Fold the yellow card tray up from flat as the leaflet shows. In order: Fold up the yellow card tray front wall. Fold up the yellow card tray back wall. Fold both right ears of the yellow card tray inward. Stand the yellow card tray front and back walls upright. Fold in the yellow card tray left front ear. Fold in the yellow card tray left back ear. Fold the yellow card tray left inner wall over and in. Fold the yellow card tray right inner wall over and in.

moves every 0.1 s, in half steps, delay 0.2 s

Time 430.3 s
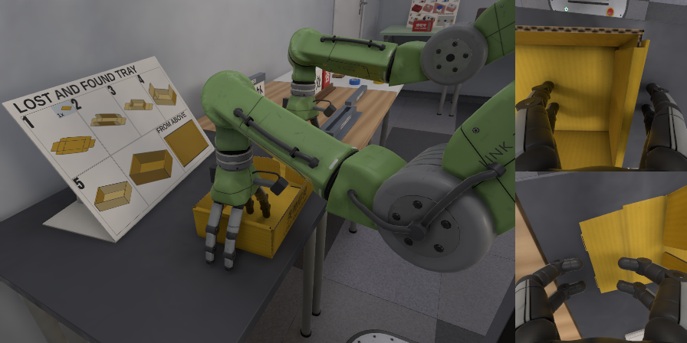C530 R521596439493599493440490421044t518470631i518530630m482530630r482470630e584530397 L486600364499600500456500410126t519574647i518424646m482425646r482574647e540547310

R498520498
R495512495 Li500508503
R495508495 Lm500505502
Li500508504
hold
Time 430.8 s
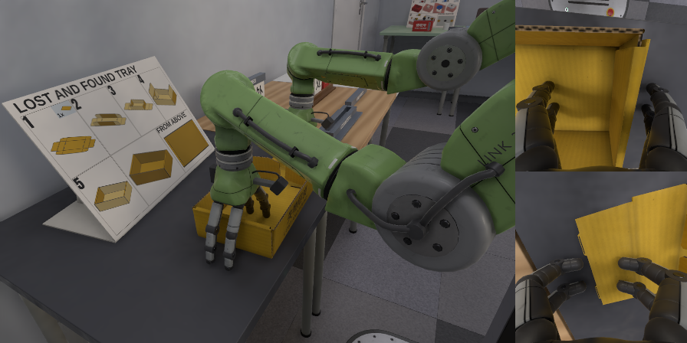C530 R520602440493599493440490421044t518470631i518530630m482530630r482470630e583532397 L486600364499600500456500410126t519574647i518425646m482425646r482574647e540546310

R500504500 Li500509504
hold
R498504498
R497506493 Li500509503m500506503
R496506489t500501501r500500501
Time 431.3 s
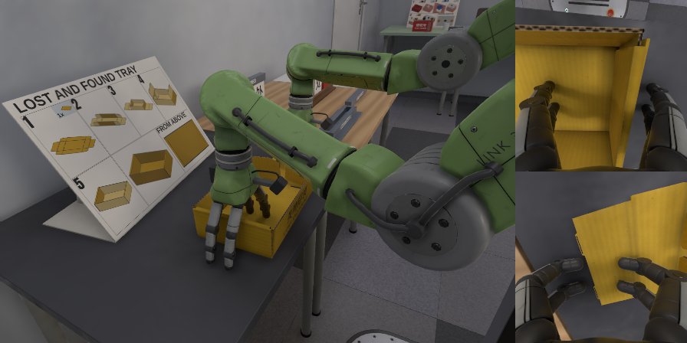C530 R520602439493600493440490421044t518470630i518530630m482530630r482470630e583532397 L486600364499600500456500410126t519574647i518425647m482426646r482574647e540546310

R496506487 Li500509503
R496504487 Li500509503
R496506487
R498508487t500502500i500498500m500498500r500503499 Li500509503m500505502
R498508489t500506499i500494499m500494499r500506498 Li500509503
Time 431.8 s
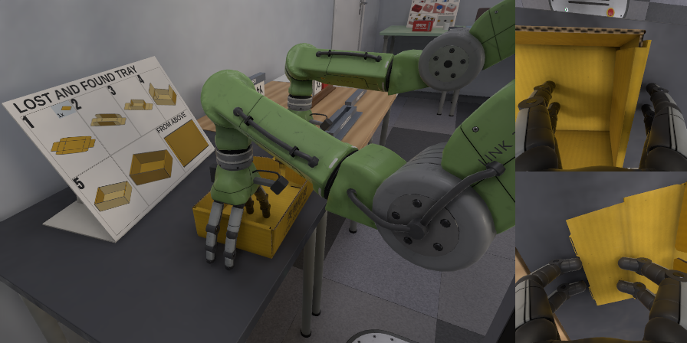C530 R518602437493600494440491420047t518467631i518530630m482530630r482470631e584532397 L487599364499600500456500410126t519574647i518426646m482426647r482574647e540546310

R500506492496502499500t500509498i500491497m500491497r500510496
R500500492493502496500t500506499i500502500m500502500r500498500 Lm500504501
R496496491487502491500t500506499i500505501m500505501
R493494493480502486500t501507498r500496501
R493494496475502481500t501509498 Lm500503501
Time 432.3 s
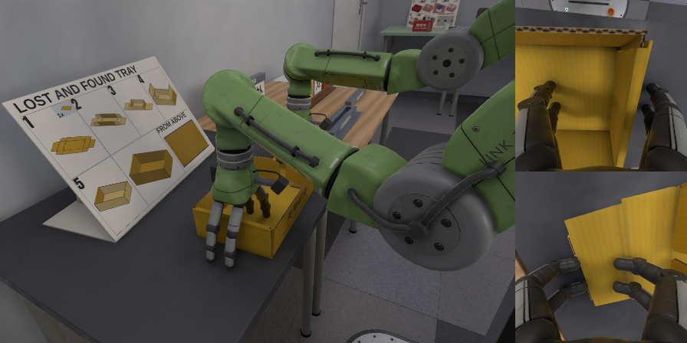C530 R519602437494600492441490420042t518465632i518524629m482524629r482473630e583531397 L487599364499600500456500410126t519574647i518426647m482427647r482574647e540547310

R493494496474504478500t501507498i500499500m500500501r500500501
R495494495474506478500t500508498i500495499m500495499r500505499 Lm500503501
R495492495472506478500t500510497i500491497m500491497r500509497
R496494491475498483500t500512497i500490497m500490496r500511496
R500496488485482491500t500510497i500495498m500495498r500507498
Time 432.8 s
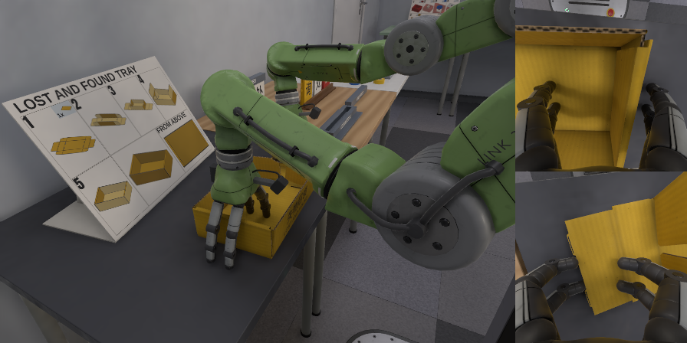C530 R518600437510595472437484424049t519463633i518528630m482529631r482470631e570526408 L487599364499600500456500410126t519574647i518426646m482427647r482574647e540546310

R503500486492470498500t500508499i500501501m500501501r500502500 Lm500502502
R501500484494466501500t500504500i500504502m500504502r500498501
R503500486496466501500i500505502m500505502 Li500508504m500502501
R503502486496466501500t500502500i500504501m500504501r500499500 Lm500502501
R505502487496466499500i500503501m500503501
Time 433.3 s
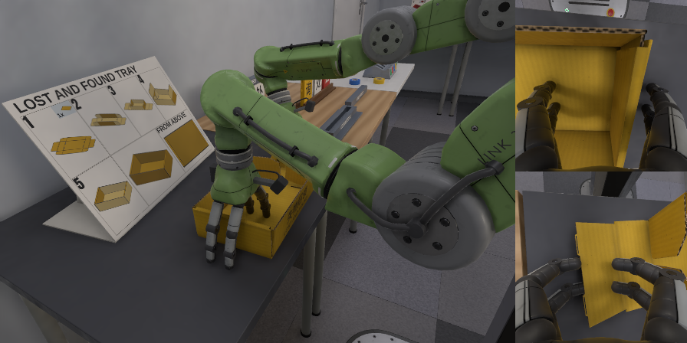C530 R519599435525590463451479415039t519467631i518522629m482522628r482474630e562523413 L487599364499600500456500410126t519574647i518426646m482426647r482574647e540546310

R506502489496466499500t500501500i500503501r500499500
R506498491495472507500m500502501
R508488491494486519500t500503500i500501500r500501500
R508484491495498524500i500499500m500499500r500503499
R505490493t500504500i500498499m500498499r500505498 Li500510503
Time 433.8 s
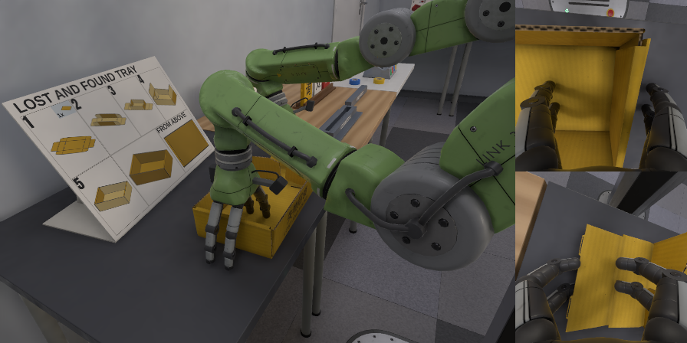C530 R521598433533589469479475405045t519466632i518527630m482527630r482470631e561524411 L486600364500600500456500410126t519574647i518425647m482426647r482574647e540546310

R503498496t500504500i500497499m500497499r500507498 Lm500503501
hold
Rt500503498r500502500
R500500500500500502500
R500498500t500503499r500501500
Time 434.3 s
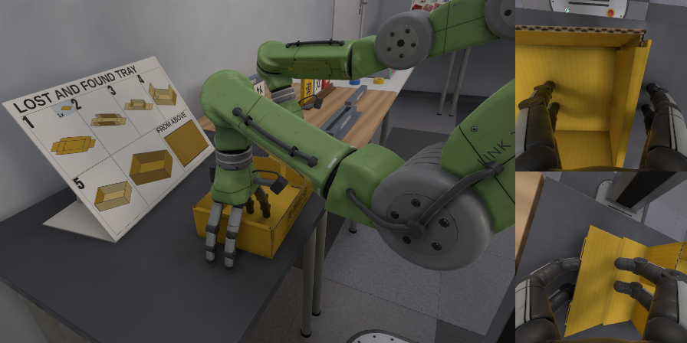C530 R522596432524591468483471406040t519469631i518525629m482525629r482474630e567524408 L486600364499600500456500410126t519574647i518425646m482426647r482574647e540546310

R496482489498504512500t500501500i500505501m500504501r500496501
R490462478495510525500t499500500m500505501r500495501
R487454471498514528500t499499500i500505501m500505501r500495501 Li500511504
R486456469505516524500
R480460465509520518500
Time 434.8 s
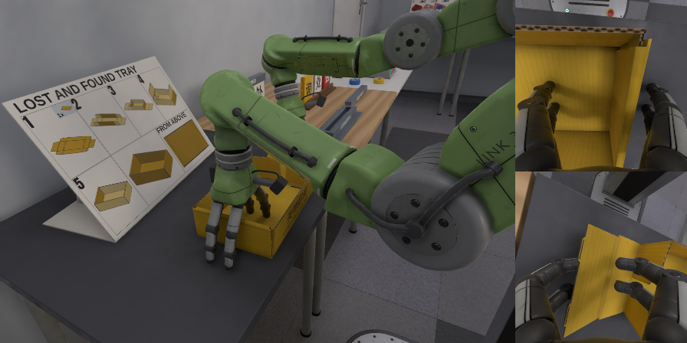C530 R521592429514593466483468407041t519471630i518527630m482527630r482472631e572524405 L486600364499600500456500410126t519574647i518425646m482426646r482574647e540546310

R473462460509522514500
R469466453510520510500r500502499
R468470447509518506500
R467480440508516502500r500503499
R464490434508514500500
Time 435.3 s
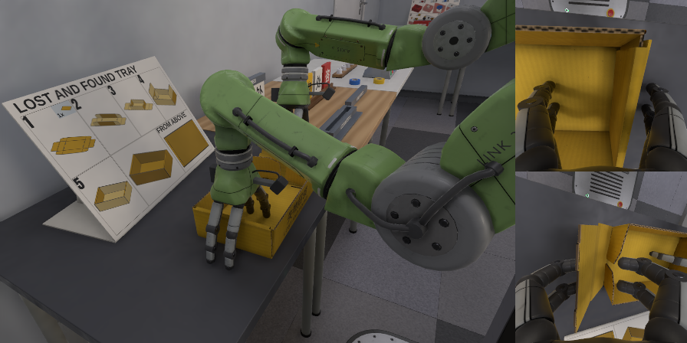C530 R514581419493596474471473408044t518470630i518530630m482530630r482468631e583522396 L487600364499600500456500410126t519574647i518425646m482426646r482574647e540546310

R467502432509512496500 Lm500504501
R471514433509510494500r500502500 Li500512504
R473526442509506496500r500502500
R475534450507502497500
R484530470504500499500t501502500r500504500 Lm500503502
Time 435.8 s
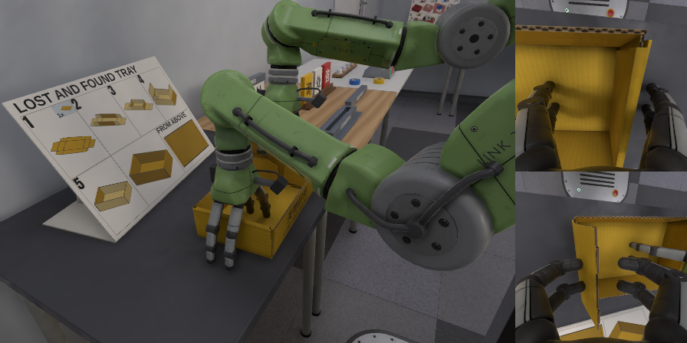C530 R506579402492598485459483410045t518469631i518530630m482530630r482469630e584521392 L487600364499600500456500410126t519574647i518426646m482426646r482574647e540546310

hold
R507488516498500502500
R516464540496500501500
R525456560494498501500
R528460573494498501500r500498501 Lm500504502
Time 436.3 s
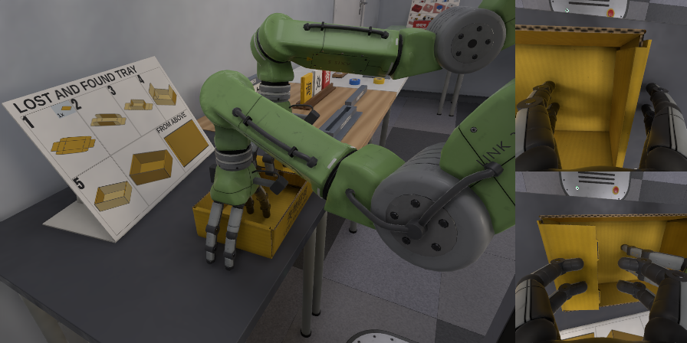C530 R503583396493599489458487410043t519471630i518530630m482530630r482472630e582523392 L486600364499600500456500410126t519574647i518425646m482425646r482574647e540546310

R534466603492500498500 Li500513505
R541470631489500494500t500499500r500498500
R544484629481500492500
R539500610476502495500 Lm500505502
R535520591476502499500 Li500514505
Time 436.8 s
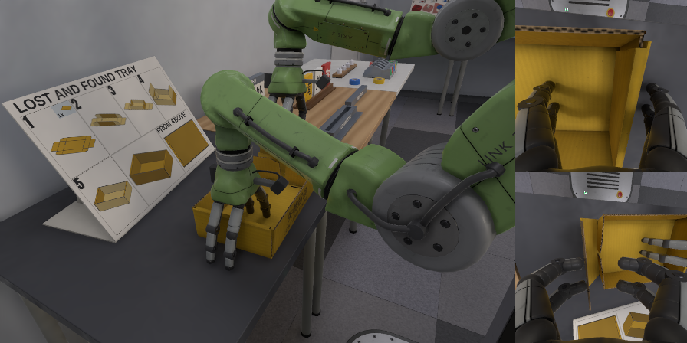C530 R513572423494598479458479412044t519470631i518530630m482530630r482471631e581517398 L487600364499600500456500410126t519574647i518425646m482425647r482574647e540546310

R534536576475502503500
R523528547483502503500
R509510518 Lm500504501
R500502502 Li500513504m500504501
hold
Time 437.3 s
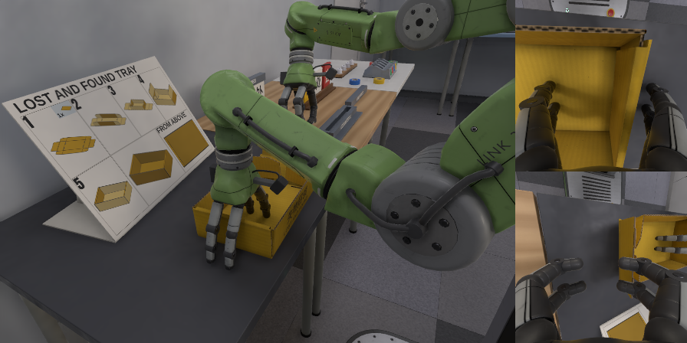C530 R521577441492591460457460419044t519470631i518530630m482530630r482470631e576517409 L487599364499600500456500410126t519574647i518426647m482427647r482574647e540546310

R498504500
R503530495493502503500
R505560485484502507500
R500560459482502509500
R489542433484502509500
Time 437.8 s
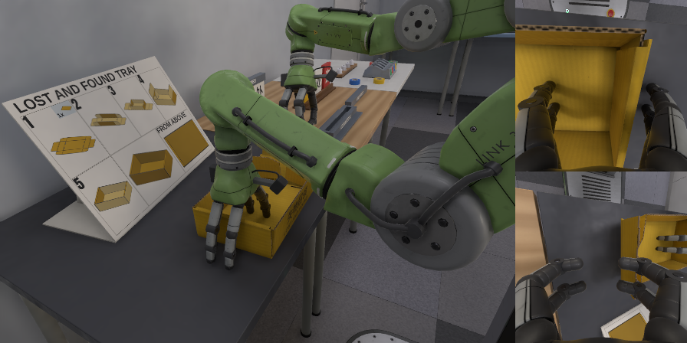C530 R522579440492591459457459420044t519470631i518530630m482530630r482470631e576518409 L487600364500600500456500410126t519574647i518426646m482426646r482574647e540546310

R479524422486502507500
R474514427489502506500
R472510437489502504500 Lm500503501
R474508446489502506500 Lm500503502
R479502453491502504500
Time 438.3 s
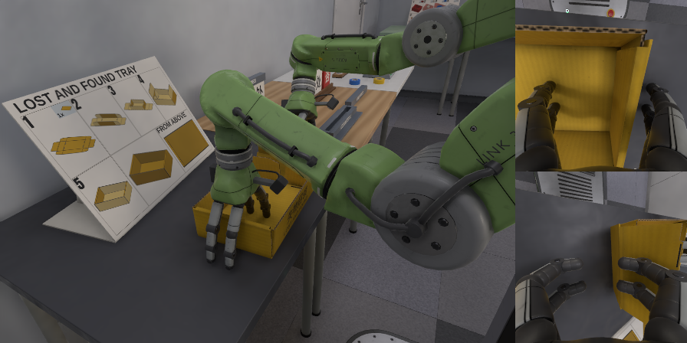C530 R518589424485583447459445427044t519470631i518530630m482530630r482470631e579523404 L487599364500600500456500410126t519574647i518426646m482426646r482574647e540546310

R480496455493502503500
R480494459
R481496462m500506504
R484500468500498498500m500509506 Lm500503501
R490502478505498497500m500510506
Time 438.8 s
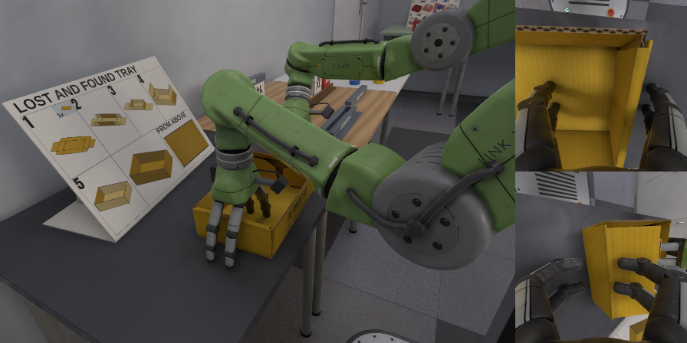C530 R512589412481579441460439432043t519470631i518529630m482523626r482470631e580524400 L487599364499600500456500410126t519574647i518426647m482426647r482574647e540546310

R495506487515498497500m500507504
R498510491525496495500m500505503 Lm500503501
R501510494534496495500
R504510493538498495500m500500501
R506512491540498496500m500499500
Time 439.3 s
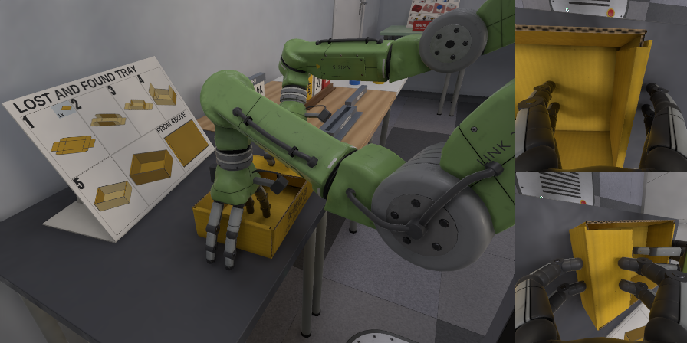C530 R510589406484587452460450423044t519470630i518530630m482534632r482470631e584524395 L487599364499600500456500410126t519574647i518426646m482426647r482574647e540546310

R505514493538498493500m500497499
R507516493536500495500m500497499 Li500514505
R507518495535502497500m500497499
R507518495537502497500i500500501m500497499
R505516497535502499500m500498499
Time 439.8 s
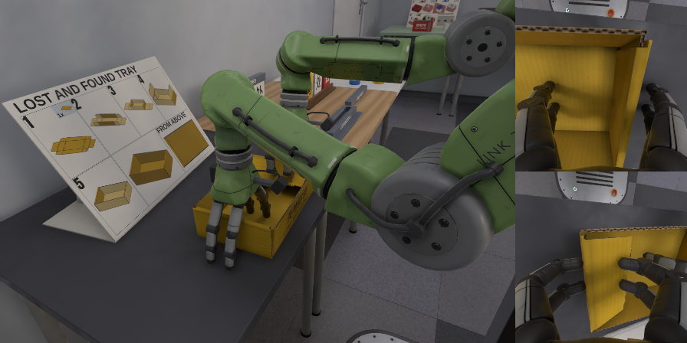C530 R511592405489598482459479411044t519470631i518530630m482533632r482470631e590525391 L487600364499600500456500410126t519574647i518426646m482426646r482574647e540546310

R502512498522500500500 Lm500504501
hold
Rt499501500i500500502r500501500 Li500515505
Lm500504502
R500504502i500501501m500497500
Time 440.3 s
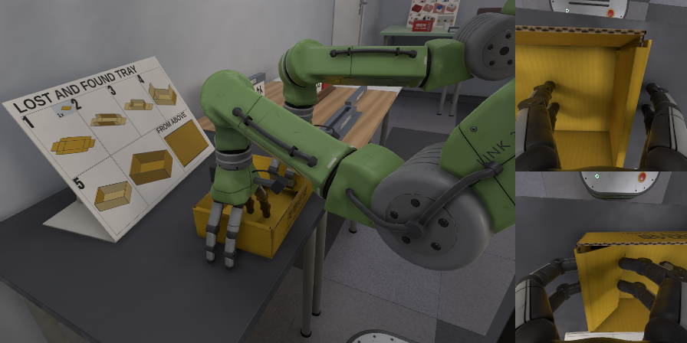C530 R512594404489599505458500409045t519469631i518530630m482530631r482469631e594526390 L487600364499600500456500410126t519574647i518425646m482426646r482574647e540546310

R501506504502502502500t500501500m500495500r500501500
R501506504501502504500m500495500r500499500
R503508507501500504500m500495500r500499500
R504510509503500505500m500495500
R505510507503500507500t500504499i500494498m500494498r500507498
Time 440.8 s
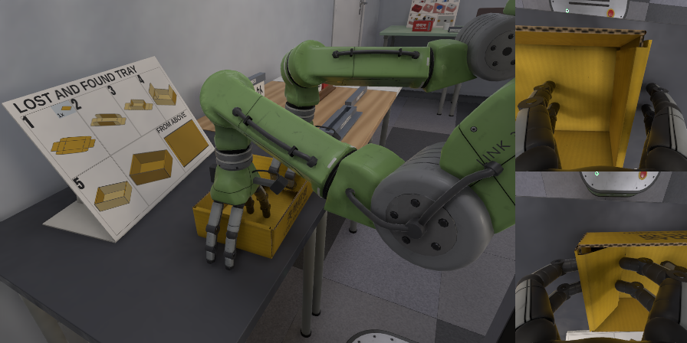C530 R513595405487599506458500409045t518470631i518531631m482526631r482469631e596526390 L487600364499600500456500410126t519574647i518425646m482426646r482574647e540546310

R505508507503500507500r500507498
R504508509503500505500t500504499i500494498 Li500516505
R504506509503500505500i500495499m500495498r500504499
R504506509503500507500t500502500
R504506509503500507500t500502500i500496499m500496499r500502500
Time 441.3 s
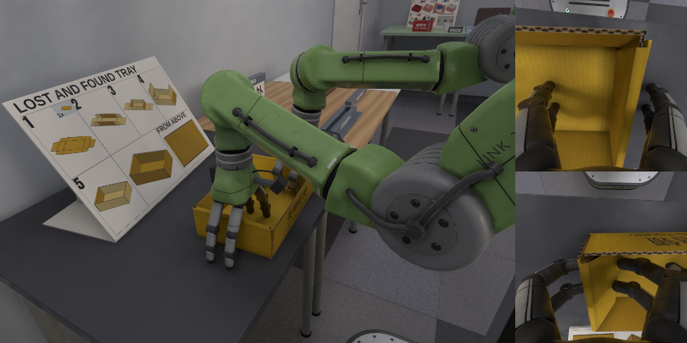C530 R513596406482598509458501409038t518474630i518528629m482523630r482475629e599527389 L487600364499600500456500410126t519574647i518425646m482426646r482574647e540546310

R504506509503500507500t500502500i500496499m500496499r500502500
R504506509501500504500t500502500i500495499m500495499r500502500e517512497 Le501500504
R505506507502500502500t500502500m500495499r500503500
Rt500502500i500496500m500495499 Lm500505502
Rt500503499i500495499m500494498r500503500
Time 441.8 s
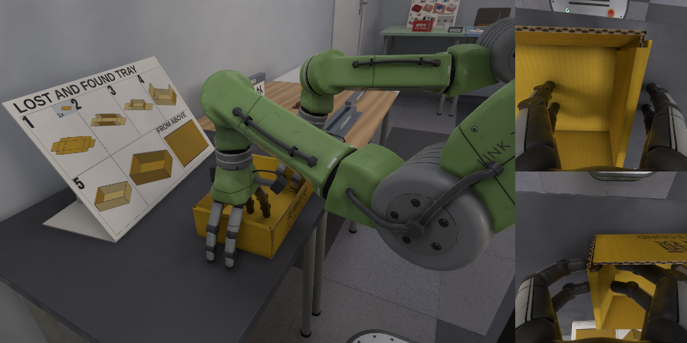C530 R514597408476596512458501409031t518477630i518524629m482520629r482478628e604528388 L487600364499600500456500410126t519574647i518426646m482426646r482574647e540546310

Rt500504499i500494499m500493498r500504499
R499502504t500504499i500494498m500492497r500505499 Li500517505
Rt500504499i500493498m500491497r500505499
Rt500504499i500492497m500490496r500505499
Ri500492497m500490496r500505498 L504524493
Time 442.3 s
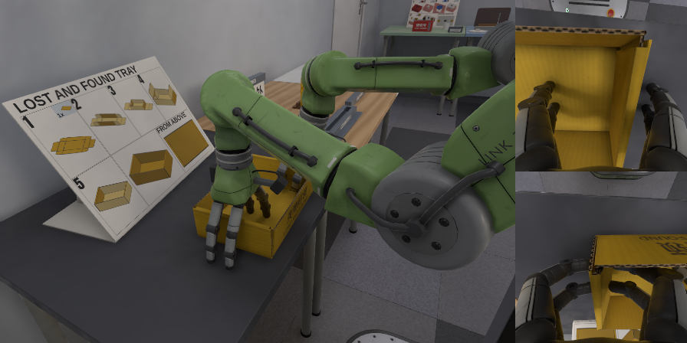C530 R515597408475596512458501409023t518482629i518521629m482517630r482483628e604529388 L487600364499600500456500410126t519574647i518426646m482426646r482574647e540546310

Ri500491496m500489495 L504504493
Rt500503499i500491496r500506497 L504476493489500504500i500517506
Ri500490496m500488495r500507497 L503444495495500503500
Rt500504498m500489494r500508496 L504420499500500500500i500499500m500499500
Rt500505498i500491496m500488494r500509496 L504422499502500498500i500489496m500497499
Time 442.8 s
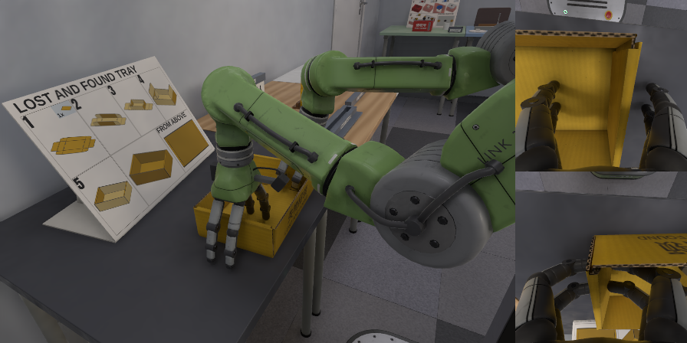C530 R514597408476596512458501409019t518484628i518518629m482515629r482484628e604529388 L487597363499600498457497410122t519574647i518436650m482429648r482574647e540546310

Rt500506497r500510495 L502434500502500498500i500486495m500496498
Ri500491495m500488493 L500460500
Rt500506497i500491495m500488493r500511495 Li500494498
Ri500491495m500487493 Lm500499500
Rt500506497r500511494
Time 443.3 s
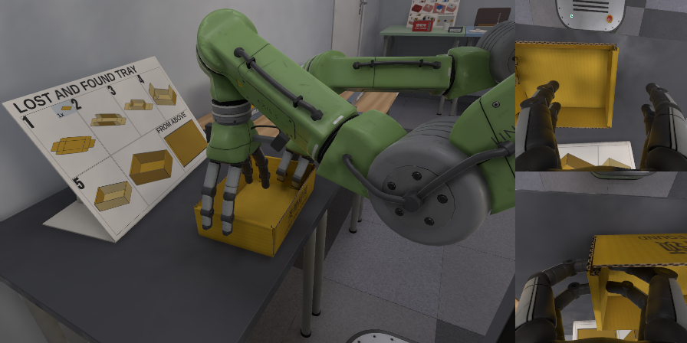C530 R515597409476596512458501409014t518485628i518515628m482513629r482485628e604529388 L487580364500600500457500410126t519574647i518429647m482427647r482574647e539540311

Ri500492496m500488493
Rm500488493r500510494
Rt500504498r500510495 Lt500499500i500501500m500502500r500499500
Ri500494497m500488493 L502500513502500498500t500493500i500507500m500507500r500493500
Rt500505497i500493496m500487492r500511494 L504498529504500499500t500488500i500512500m500512500r500488500
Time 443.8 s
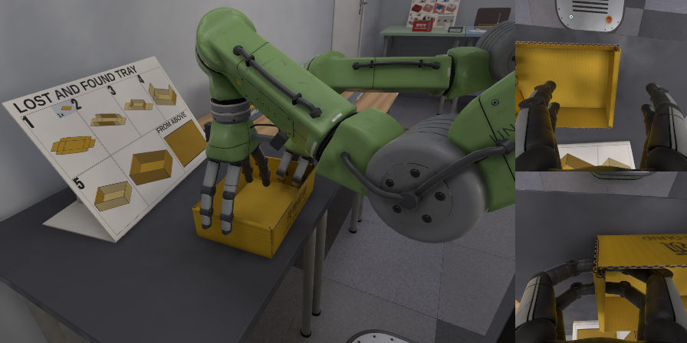C530 R514598408476596512458501409006t518489626i518510626m482510627r482488626e604529388 L487580364500600499457499410126t519574647i518426647m482426647r482574647e538540311

Ri500492496r500512494 L509498547507500497500t500489500i500511500m500511500r500489500
Rm500486491r500513493 L512500562509500496500t500491500i500511500m500511500r500489500
Rt501506496i500491495m500485490r500513492 L511502567511500496500t500494500i500510500m500510500r500490500
Rt501507496m500484490r500514492 L509502569511500496500t500495500i500504500m500504500r500496500
Rt500507495i500490494m500484489r500515491 L508498571511500496500t500495500i500504500m500504500r500496500
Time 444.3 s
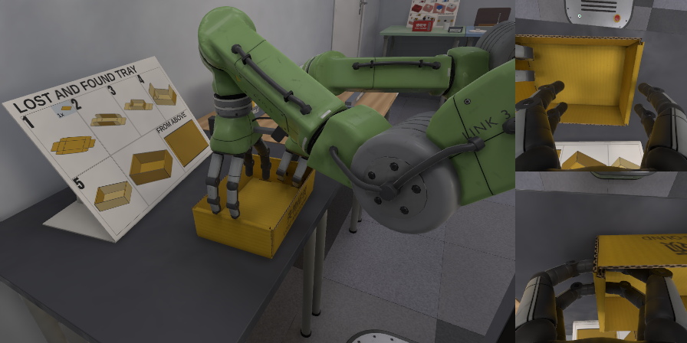C530 R514598408476596512458501409006t518489626i518510626m482510628r482489626e604529388 L489580373502600504457504410105t518561647i518439647m482439647r482561647e535541316

Ri500489493m500483488r500515490 L510496571511500496500t500500501i500508500m500508500r500492500
Rt500508495m500482488r500516490 L511498567511500496500t500505500i500499500m500499500r500501500
Ri500488492m500482487r500516489 L509500565513500496500t500499500i500501500m500500499r500499500
Rt500509494i500487492m500481486r500517488 L512510553511500496500t500490500i500512500m500512500r500488500
Rm500480486r500518488 L511522537509500496500t500498499i500499499m500499499r500501499
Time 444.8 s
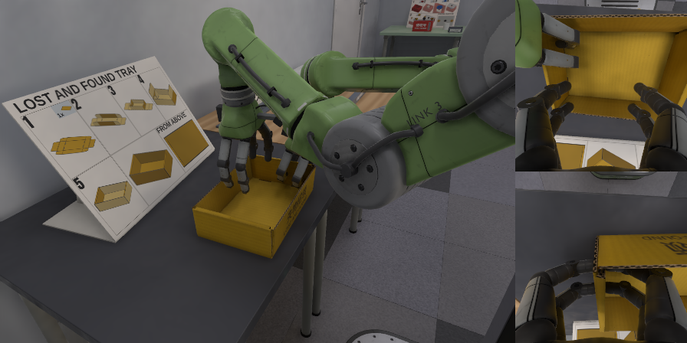C530 R514598409476596512458501409006t518489626i518510626m482510628r482489626e604529388 L491580393506599512457514411092t518557648i518449647m482449647r482551647e530541326

Rt500510493i500486491m500480485 L508520520t500499499i500498499m500498500r500502499
Rr500519487
Li500497500r500503500
L501500496
hold
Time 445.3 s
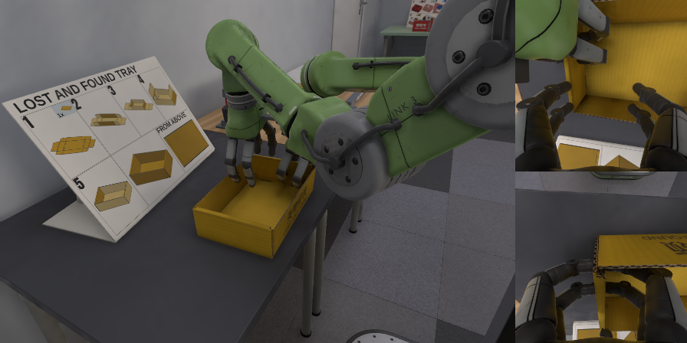C530 R514598409476596512458501409006t519489626i518510626m482510628r482489626e604529388 L493584402509598518458520412089t518553646i518448646m482448647r482552646e529541329

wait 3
L500498498
hold
Ri500486492
L500500498
Rt499508494i500489494m500482488r500516490
Rt499505496i500494497m500486491r500512493
Rt500503498i500497499m500489494r500508495
Rt500501498i500500501m500492495r500506496
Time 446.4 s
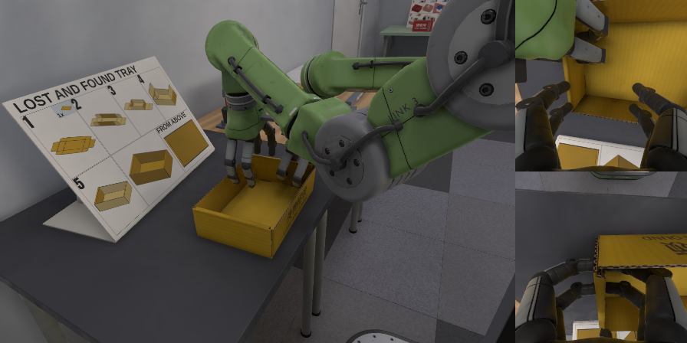C530 R514598409476596512458501409006t519489626i518510627m482510628r482489626e604529388 L493584402509598518458520412090t518553646i518447647m482447647r482553647e529542329

Rt500501499i500502501m500494496r500504497
Rt500500499i500503502m500495497r500504498
Rt500499500r500503498
Ri500499498m500497498r500502499
hold
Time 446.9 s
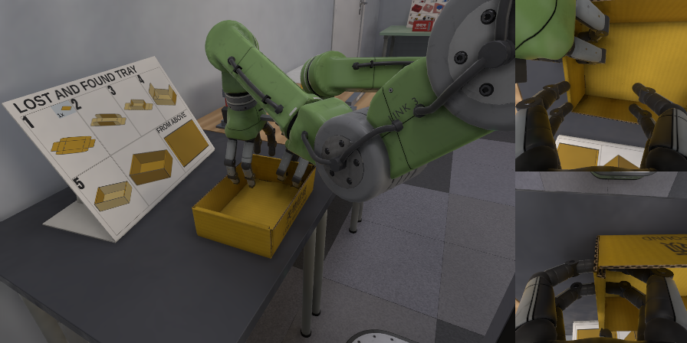C530 R514598409476596512458501409008t518488626i518512628m482510628r482488626e604529388 L493584402509598518458520412090t518553646i518447647m482447647r482553647e529542329

Rt500505501i500493497m500491497r500507499
hold
R500498498
R500500498m500491496
Rt500503498
hold
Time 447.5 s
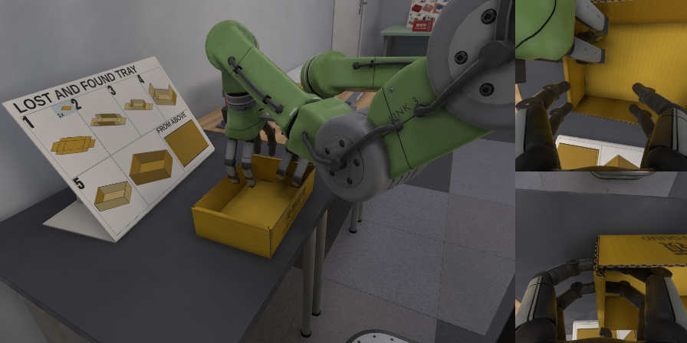C530 R514597409476596512458501409005t518489628i518510628m482510629r482488628e604529388 L493584402509598518458520412090t518553646i518447647m482447647r482553647e529542329

L504502503
L505506505
L505510505
L502514500
L501516496
L499516494
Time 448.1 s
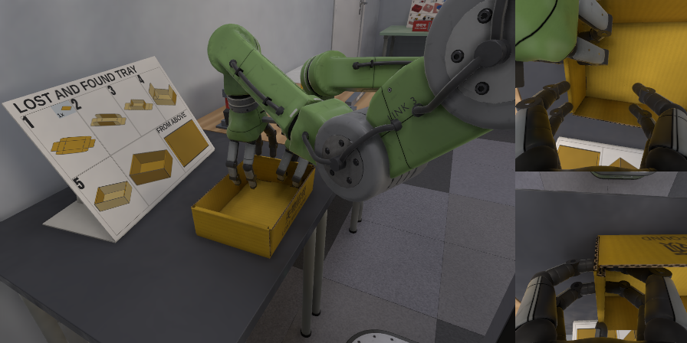C530 R514597409476596512458501409006t518489628i518510628m482510629r482488628e604529388 L494586403509598518458520412090t518553646i518447647m482447647r482553647e529542329

L500520492
L500526490
L498530489i500504501m500504501
L496534487
L497538485i500508502m500508502
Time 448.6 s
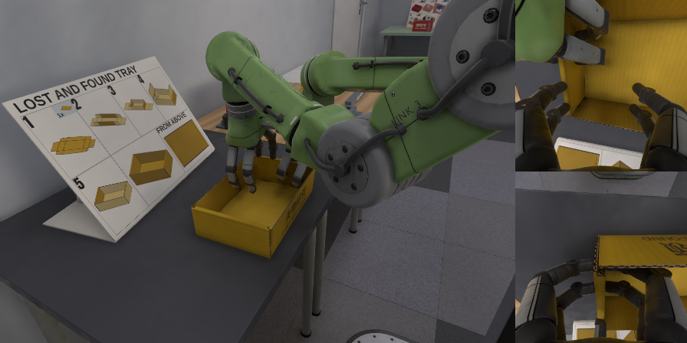C530 R514597409476596512458501409006t518489628i518511628m482510630r482488628e604529388 L493587402509597521458523412095t518553646i518442645m482442645r482553647e530543328

L495544483i500511502m500510502
L497544483i500514503m500513503
L499544485i500517504m500516504
Li500521504m500520504
L500540490i500524504m500523504
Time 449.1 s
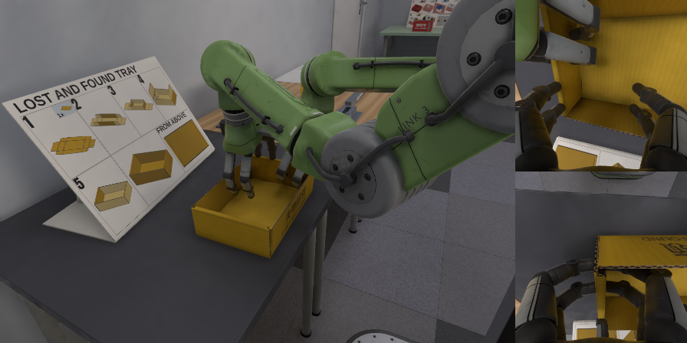C530 R514598408476596512458501409006t518489628i518511628m482510630r482488628e604529388 L492589401511596525457527414102t518553646i518435643m482436644r482553647e530544325

Li500527505m500526504
Ri500496498m500490494 Li500529504m500528504
Li500531504m500530504
Rm500490493 Li500533504m500531504
Li500535503m500532503
Li500536503m500533503
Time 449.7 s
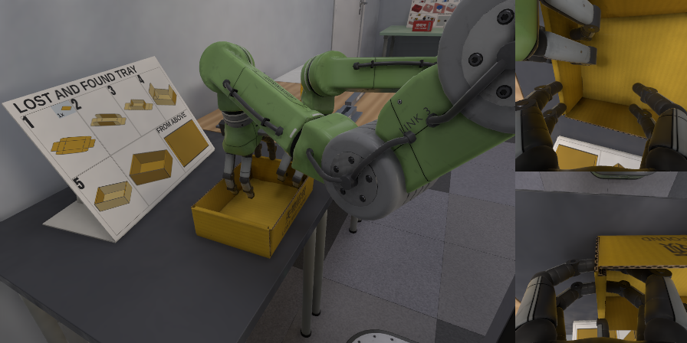C530 R514598408476596512458501409006t518489628i518511628m482510630r482489628e604529388 L492589401511596526457528414100t518553646i518437645m482438645r482553647e530544325

Li500537502m500534502
Li500538501m500535501
Li500538501m500536501
Ri500495497 Li500539500m500536500
Rt500503499 Li500540500m500537500
Li500541499m500538499
Li500542499m500539499
Li500543498m500539498
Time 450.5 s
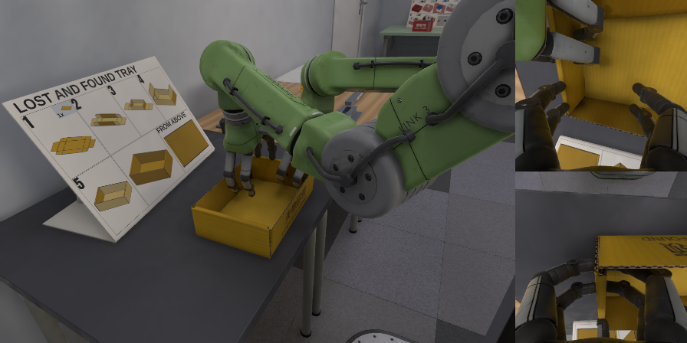C530 R514597408476596512458501409006t518489628i518511629m482510630r482489628e604529388 L493588402512596527457529414096t518553646i518441646m482442646r482553647e530544325

Rt500502499i500496498m500492495r500505498 Li500543498m500540498
R500496500t500501499i500499499m500497498r500502499 Li500544497m500540497
R500490500t500499500i500501500m500501500r500499500e506502499 Lm500541497
R500484500t500498500e506506499 Lm500541497e503502507
R500480500t500498500i500501499m500500499r500497500e506504499 L496546481m500539497
R498480502t500497500i500502499m500501499r500497500e502502498 L497544483i500542496
R495484503t500494500i500505499m500505498r500493500e502506498 L499542485i500540496e505500507
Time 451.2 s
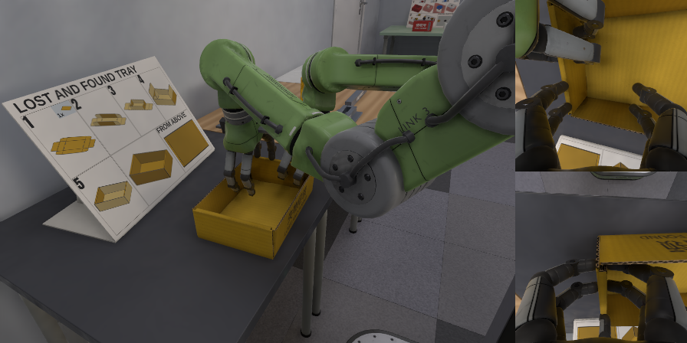C530 R515595408476596512458501409009t518488628i518513629m482513632r482488628e604530388 L493588402512596527457529414092t518553646i518445646m482446646r482553647e530544325

Rt500488503i500513501m500512498r500488502 L500536488
Rt500484502i500520501m500518497r500483503 L502530488i500537496m500533497
Rt500483506i500526507m500523503r500480510 L504526491i500531496m500527497
Rt500485511i500524515m500527512r500480517 L505520495i500524497m500520498
Rt500483515i500515514m500524515r500480514 L507512497i500515499m500511500
